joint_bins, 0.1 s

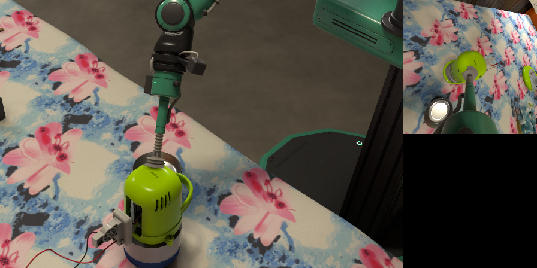R joints -73 47 38 42 55 39 -136, 123 671 195, -37 54 -75, 29 84 46, 0. Torso joints 584. Camera -414 1194 976, 47 -56 -68, -73 -68 6

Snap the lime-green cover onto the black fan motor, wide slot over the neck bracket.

128 128 128 128 128 128 128 0 128
